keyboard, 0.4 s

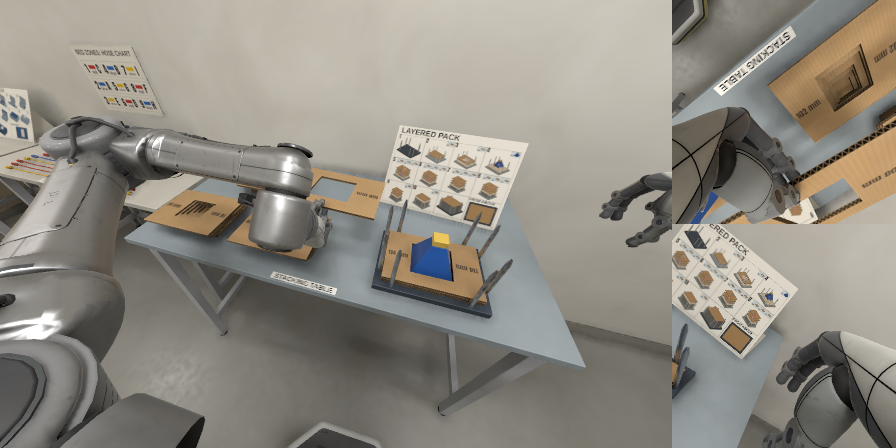R 550 288 319, 1 100 8, 33 -8 94, 56, tips 13 15 134, 26 87 135, 7 87 135, -11 43 71. L -37 331 429, 29 8 95, 2 -100 8, 2, tips 16 -36 134, 26 -54 135, 7 -55 135, -11 -46 60. Base. Head 14 41. Camera 551, 0 66 75, 100 0 0

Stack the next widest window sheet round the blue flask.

R> d1 L> d88 f1 s35 i1 x2
